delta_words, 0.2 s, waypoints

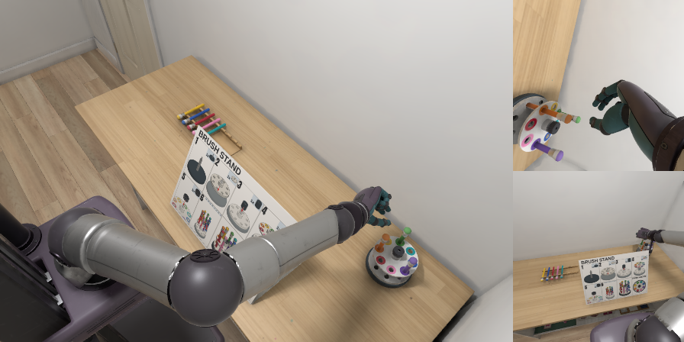R 330 798 482, 81 59 -5, 5 2 100, 21, tips 15 29 125, 23 64 125, 6 64 125, -10 40 63, -22 40 57. Base. Camera 1836, 0 79 62, 100 0 0

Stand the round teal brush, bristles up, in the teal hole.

R left 33 down 6 away 64 tipaway 3 cw 16 tipleft 3 open 1t500500500i500500500m500500500r500500501l500500502 B500500500
